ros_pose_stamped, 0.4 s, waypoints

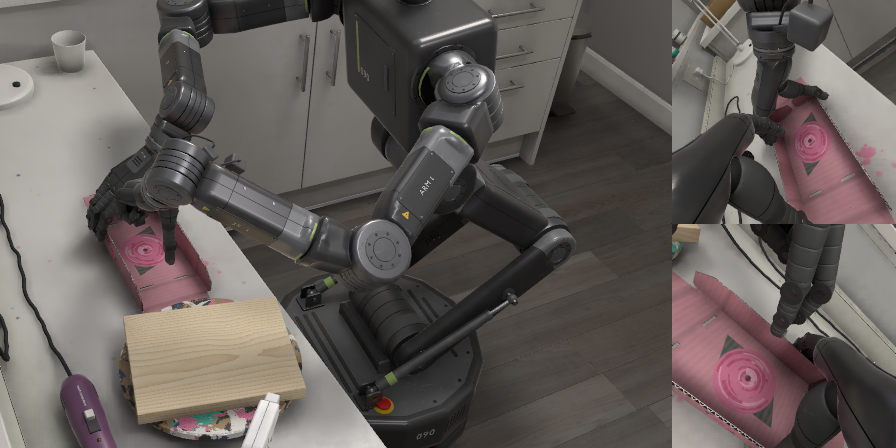R 567 49 789, 0 0 -100, 98 19 0, 96, tips 15 -21 117, 21 118 115, 4 113 120, -12 118 114, -28 111 97. L 572 168 862, 4 0 -100, -13 99 -1, 96, tips 15 12 123, 24 -106 124, 6 -106 126, -10 -40 67, -21 -39 60. Base. Camera 847 1210 1775, -39 -67 -63, -90 42 10
right_pose: {position: {x: 0.5674, y: 0.0491, z: 0.7887}, orientation: {x: 0.635, y: 0.773, z: -0.001, w: 0.000}}
right_gripper: {position: 0.0960}
right_thumb: {thumb_x: 0.0151, thumb_y: -0.0208, thumb_z: 0.1171}
right_index: {index_x: 0.0211, index_y: 0.1182, index_z: 0.1152}
right_middle: {middle_x: 0.0040, middle_y: 0.1132, middle_z: 0.1203}
right_ring: {ring_x: -0.0124, ring_y: 0.1179, ring_z: 0.1145}
right_little: {little_x: -0.0279, little_y: 0.1115, little_z: 0.0970}
left_pose: {position: {x: 0.5718, y: 0.1681, z: 0.8620}, orientation: {x: -0.067, y: 0.997, z: -0.003, w: 0.022}}
left_gripper: {position: 0.0960}
left_thumb: {thumb_x: 0.0151, thumb_y: 0.0118, thumb_z: 0.1231}
left_index: {index_x: 0.0236, index_y: -0.1057, index_z: 0.1240}
left_middle: {middle_x: 0.0063, middle_y: -0.1058, middle_z: 0.1256}
left_ring: {ring_x: -0.0099, ring_y: -0.0400, ring_z: 0.0666}
left_little: {little_x: -0.0210, little_y: -0.0388, little_z: 0.0598}
base: {forward: 0.0000, left: 0.0000, turn_left: 0.000}

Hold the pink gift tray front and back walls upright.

right_pose: {position: {x: 0.5688, y: 0.0318, z: 0.7879}, orientation: {x: 0.635, y: 0.773, z: -0.001, w: 0.001}}
right_thumb: {thumb_x: 0.0151, thumb_y: -0.0102, thumb_z: 0.1208}
right_index: {index_x: 0.0211, index_y: 0.1108, index_z: 0.1185}
right_middle: {middle_x: 0.0040, middle_y: 0.1049, middle_z: 0.1236}
right_ring: {ring_x: -0.0124, ring_y: 0.1169, ring_z: 0.1155}
right_little: {little_x: -0.0280, little_y: 0.1084, little_z: 0.0996}
left_pose: {position: {x: 0.5933, y: 0.1608, z: 0.8638}, orientation: {x: -0.109, y: 0.994, z: -0.005, w: 0.015}}
left_thumb: {thumb_x: 0.0152, thumb_y: 0.0119, thumb_z: 0.1231}
left_index: {index_x: 0.0235, index_y: -0.1053, index_z: 0.1245}
left_middle: {middle_x: 0.0066, middle_y: -0.1054, middle_z: 0.1254}
left_ring: {ring_x: -0.0098, ring_y: -0.0402, ring_z: 0.0669}
left_little: {little_x: -0.0207, little_y: -0.0388, little_z: 0.0598}
